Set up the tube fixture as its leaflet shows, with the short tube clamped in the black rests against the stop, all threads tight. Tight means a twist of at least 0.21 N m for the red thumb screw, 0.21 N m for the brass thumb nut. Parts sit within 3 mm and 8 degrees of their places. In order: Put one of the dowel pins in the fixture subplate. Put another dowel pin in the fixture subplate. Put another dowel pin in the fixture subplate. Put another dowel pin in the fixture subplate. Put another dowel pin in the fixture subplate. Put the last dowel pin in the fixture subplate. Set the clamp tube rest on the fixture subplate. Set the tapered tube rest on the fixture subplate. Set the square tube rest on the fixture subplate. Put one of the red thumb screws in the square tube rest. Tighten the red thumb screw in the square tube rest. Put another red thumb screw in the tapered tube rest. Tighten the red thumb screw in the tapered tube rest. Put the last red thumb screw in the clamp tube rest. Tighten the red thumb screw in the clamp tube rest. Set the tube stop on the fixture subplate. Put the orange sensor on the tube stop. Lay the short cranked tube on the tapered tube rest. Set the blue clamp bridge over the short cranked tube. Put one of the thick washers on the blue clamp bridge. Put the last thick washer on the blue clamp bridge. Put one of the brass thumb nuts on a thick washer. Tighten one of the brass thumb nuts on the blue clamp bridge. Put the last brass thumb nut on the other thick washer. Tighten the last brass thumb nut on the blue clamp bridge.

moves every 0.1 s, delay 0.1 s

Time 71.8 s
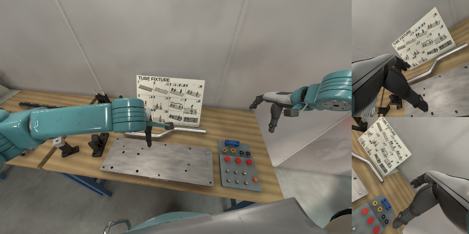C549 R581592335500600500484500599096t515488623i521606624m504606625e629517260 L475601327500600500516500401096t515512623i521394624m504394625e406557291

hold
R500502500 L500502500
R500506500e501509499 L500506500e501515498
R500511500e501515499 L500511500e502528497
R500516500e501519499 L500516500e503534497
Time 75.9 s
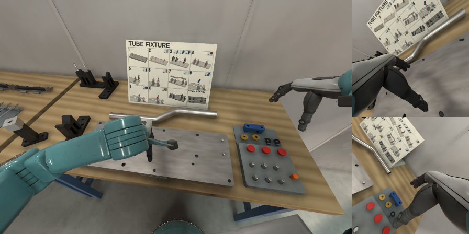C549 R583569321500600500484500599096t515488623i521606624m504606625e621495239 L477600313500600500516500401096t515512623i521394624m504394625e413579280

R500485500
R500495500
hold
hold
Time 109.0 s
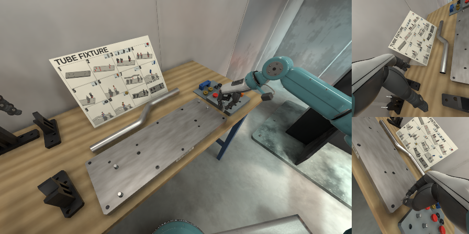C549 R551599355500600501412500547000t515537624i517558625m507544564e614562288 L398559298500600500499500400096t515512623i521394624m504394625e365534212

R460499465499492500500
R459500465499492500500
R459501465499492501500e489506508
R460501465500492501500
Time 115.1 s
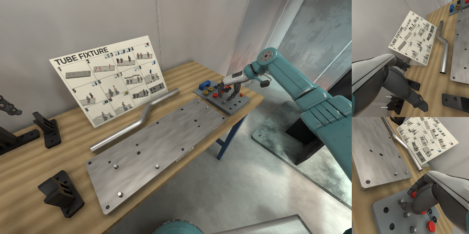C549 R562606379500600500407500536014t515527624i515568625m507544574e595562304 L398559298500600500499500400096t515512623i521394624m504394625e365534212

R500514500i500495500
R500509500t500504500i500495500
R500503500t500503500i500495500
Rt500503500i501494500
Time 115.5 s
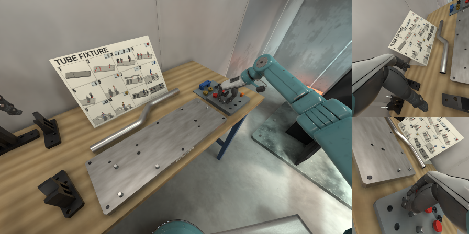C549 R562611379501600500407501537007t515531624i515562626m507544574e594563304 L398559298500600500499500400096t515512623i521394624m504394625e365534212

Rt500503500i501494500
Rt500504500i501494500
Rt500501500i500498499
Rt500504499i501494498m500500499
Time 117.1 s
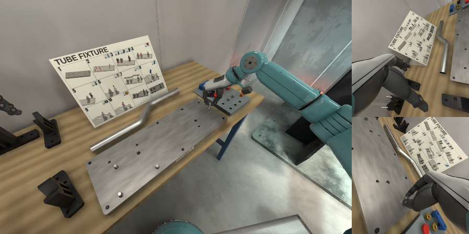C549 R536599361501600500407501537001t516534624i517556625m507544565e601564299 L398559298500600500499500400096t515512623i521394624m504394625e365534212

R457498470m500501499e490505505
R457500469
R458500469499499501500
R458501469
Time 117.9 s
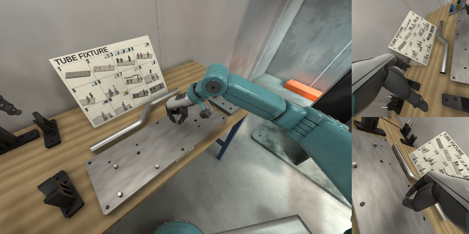C549 R499599335501600499407501536001t516534624i517556625m507545563e587570304 L398559298500600500499500400096t515512623i521394624m504394625e365534212

R458503469
R458504470
R458506470
R460507471
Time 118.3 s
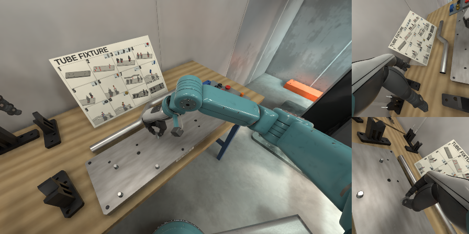C549 R480600322501600499407501536001t516534624i517556625m507545563e572573307 L398559298500600500499500400096t515512623i521394624m504394625e365534212

R468510476
R477512483
R488508491
R496503497
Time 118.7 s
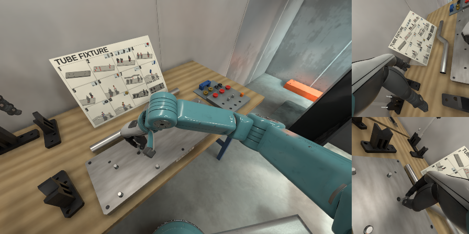C549 R466604312501600499407501537001t516534624i517556625m507545563e558577306 L398559298500600500499500400096t515512623i521394624m504394625e365534212

hold
Rt502510497
hold
hold
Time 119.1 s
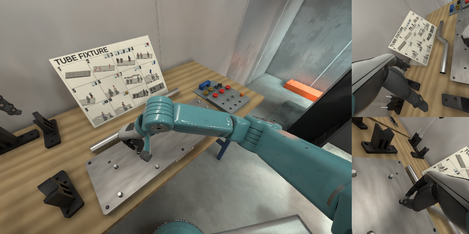C549 R465605311500600499407500536001t516534624i517556625m507545563e557578306 L398559298500600500499500400096t515512623i521394624m504394625e365534212

R500501501501500500500
R500504501
R500508500
R500510500
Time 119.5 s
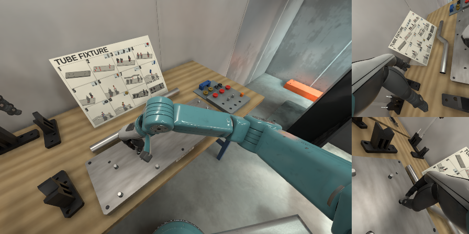C549 R465606311500600500407500536001t516534624i517556625m507545563e558578305 L398559298500600500499500400096t515512623i521394624m504394625e365534212

R500511500
R500511500
R500507500
hold
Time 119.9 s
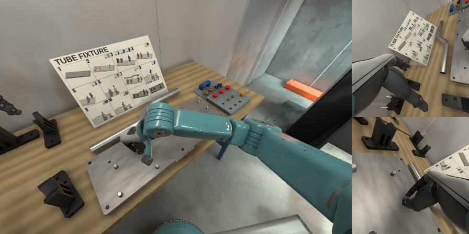C549 R465610311500600500407500536001t516534624i517556625m507545563e558580304 L398559298500600500499500400096t515512623i521394624m504394625e365534212

hold
Rt501508498i500492498
Rt500503499i500497499
Rt500499500i501500500
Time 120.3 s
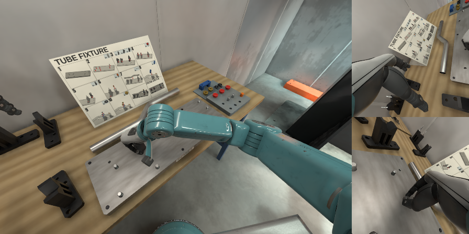C549 R465611311500600500407500536001t516534624i516557626m507545563e558580304 L398559298500600500499500400096t515512623i521394624m504394625e365534212

R501498501t500498500i501501500
R505489504t500498500i500502500e504492505
R511481508500501500500t500498500i499502500e509487508
R525482518500503500500t500495500i499506499m500500502
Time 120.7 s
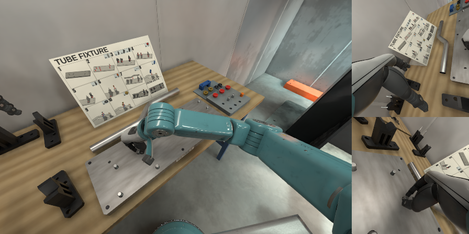C549 R466609312500600500407500536004t516532624i517559626m507545563e559579305 L398559298500600500499500400096t515512623i521394624m504394625e365534212

R538488527500504500500t500494500i499508499m500500504
R544493531500504500500i499507500m500499504
R544495532500504500500m500499507
R544496532499504500500m499500504
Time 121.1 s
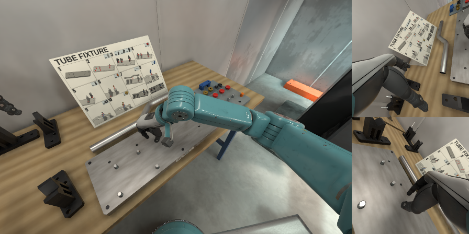C549 R480603322500600501409500541013t516527624i516566625m507544566e572575306 L398559298500600500499500400096t515512623i521394624m504394625e365534212

R544497532499504500500m499501504
R544498532500504500500m500500502
R544498532500505500500m500500502
R544498532500505499500m500500502
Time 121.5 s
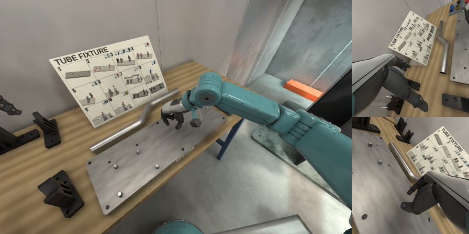C549 R499602336500600500411500546015t516526624i515567626m506544572e588571303 L398559298500600500499500400096t515512623i521394624m504394625e365534212

R544498532500504499500m500500502
R544498532500504500500
R544499532500505500500
R545500532500505500500
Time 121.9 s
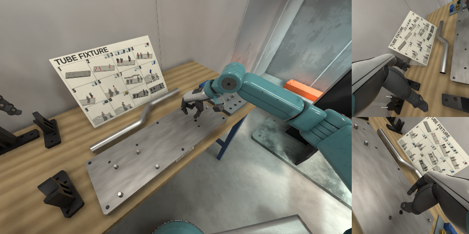C549 R519601349500600500415500552015t516526624i515567626m506544574e598567299 L398559298500600500499500400096t515512623i521394624m504394625e365534212

R544500532500504500500
R544500532500504500500e510490497
R544500532500504500500
R544501532500504500500
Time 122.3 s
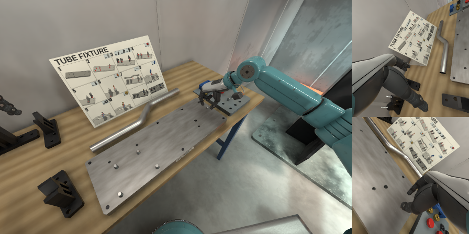C549 R538601363500600500418500558015t516526624i515567626m506544574e604564296 L398559298500600500499500400096t515512623i521394624m504394625e365534212

R544502532501505500500
R544503532501505499500
R543504531500504499500
R536506527500504500500
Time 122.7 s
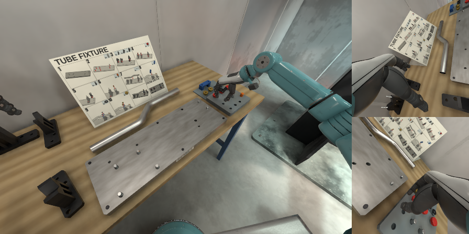C549 R560602378499600500423500563015t516526624i515567626m506544574e602561299 L398559298500600500499500400096t515512623i521394624m504394625e365534212

R527508520
R515505511501502499500
R505502504
hold
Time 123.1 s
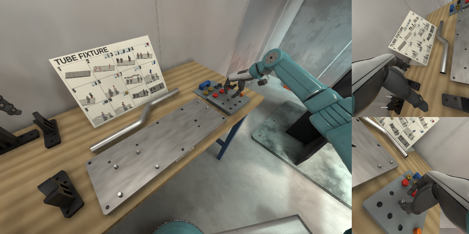C549 R570604385499600500425499566015t516526624i515567626m506544574e599560301 L398559298500600500499500400096t515512623i521394624m504394625e365534212

hold
R499507500
R499513501500499499500t500503500i500496500
R499516501t499505500i500494500
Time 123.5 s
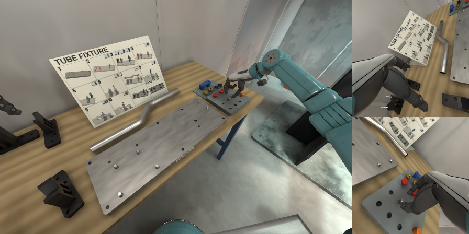C549 R570605385500600500425500566015t516526624i515567626m506544574e599561301 L398559298500600500499500400096t515512623i521394624m504394625e365534212

R500515500i500494500
R500509499t500504500i501493500
R500502500t500504500i501493500
Rt500504500i501493500
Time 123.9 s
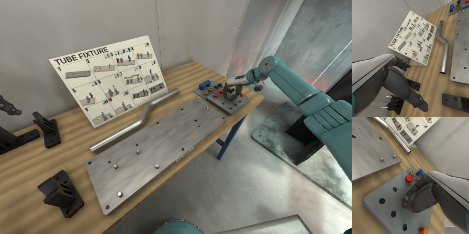C549 R570611385500600500424500565005t515531624i516560626m506544574e598563301 L398559298500600500499500400096t515512623i521394624m504394625e365534212

Rt500504500i501493499
Rt500502499i500496498
Rt501506498i501493497m500500499
Rt501510497i502490496m500500497
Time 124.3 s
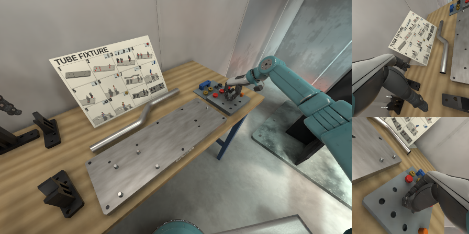C549 R570611385500600500424500566002t515532625i516556626m506544574e598563302 L398559298500600500499500400096t515512623i521394624m504394625e365534212

Rt501511496i502489496
R500499500t501511497m500500497
R499490499m500500497
R496480496m500500497
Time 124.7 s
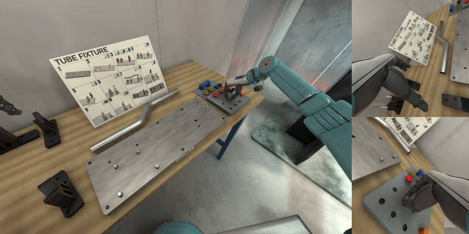C549 R570611385500600500424500566001t515534624i516556626m506544571e598563302 L398559298500600500499500400096t515512623i521394624m504394625e365534212

R483479487m500500497
R470484477e517498489
R463490471m500500497
R461493469
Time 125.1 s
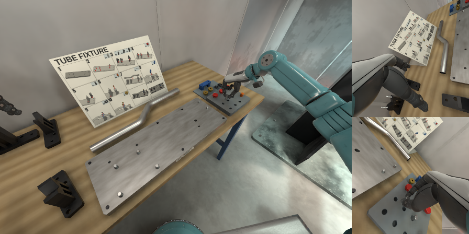C549 R563603380501600500425500566001t515534624i516556625m506544567e603561299 L398559298500600500499500400096t515512623i521394624m504394625e365534212

R460496469
R461497470499500501500m500500497
R461499470
R461500470
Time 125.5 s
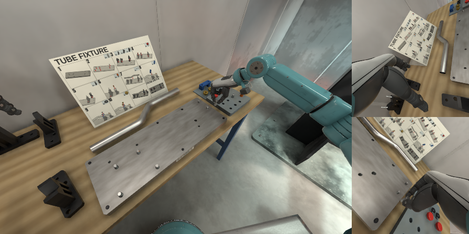C549 R545601367501600500425500566001t515534624i516556625m507544565e606563295 L398559298500600500499500400096t515512623i521394624m504394625e365534212

R460502470
R462505471
R470509477
R480513484500500501500
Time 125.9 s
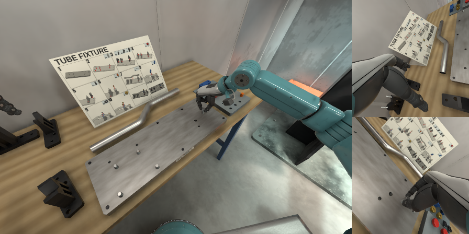C549 R527602353500600500425500566001t515534624i516556625m507544563e602567296 L398559298500600500499500400096t515512623i521394624m504394625e365534212

R490509492
R497503498
hold
hold
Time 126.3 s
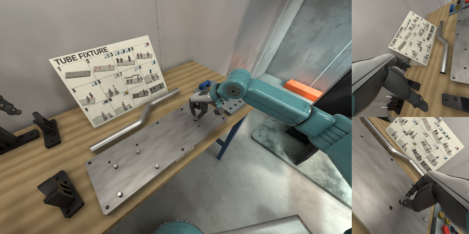C549 R523605350499600500425499566001t515534624i516556625m507544563e601569296 L398559298500600500499500400096t515512623i521394624m504394625e365534212

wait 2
R499501500500500498500
R499503500500500496500
R499507500
R500510500
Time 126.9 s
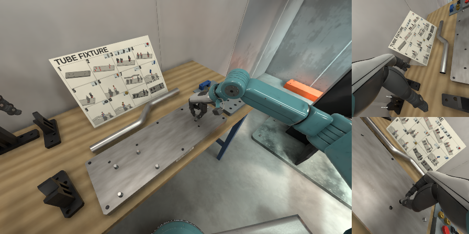C549 R523606350502600500425502566001t515534624i516556625m507544563e600569297 L398559298500600500499500400096t515512623i521394624m504394625e365534212

R500512500
R500511500
R500507500
hold
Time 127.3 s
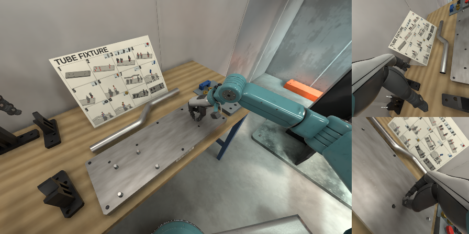C549 R523610351503600500425502566001t515534624i516556626m507544563e600570296 L398559298500600500499500400096t515512623i521394624m504394625e365534212

hold
hold
Rt501505499i501495499
R500500500500501500500t501500500i500499500
Rt500499500i500501500
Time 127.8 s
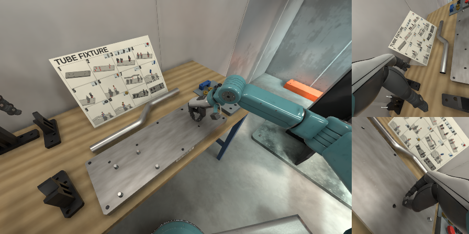C549 R523611351503600500425502566001t515534624i516556626m507544563e600571296 L398559298500600500499500400096t515512623i521394624m504394625e365534212

R501498500t500498500
R505488503t500498500i500502500
R511478508500502500500t500497500i500502500e506486503
R524479518500505500500t500493500i499510499m500501503
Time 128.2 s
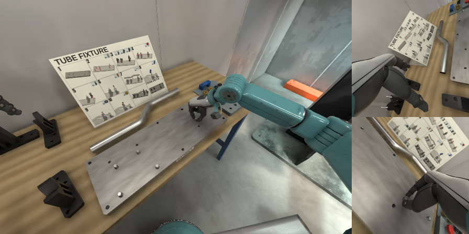C549 R524608351503600500426502567005t515531624i516558626m507544563e601568296 L398559298500600500499500400096t515512623i521394624m504394625e365534212

R536486527500507500500t500495500i499509499m500499504
R542492532500507501500t500497500m500499508
R543494534500507501500m500500505
R544495534500508501500m500500503
